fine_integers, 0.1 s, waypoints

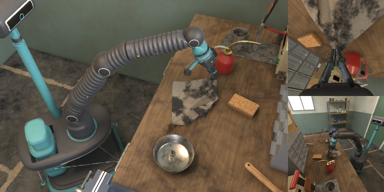R 675 -307 904, 41 -20 -89, -13 95 -28, 2. Camera 135 -962 1804, 19 59 -78, 93 -37 -5
67533,-30671,90433,-2593,27051,-3477,204

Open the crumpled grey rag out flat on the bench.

67311,-31205,91467,6446,25706,-1531,0
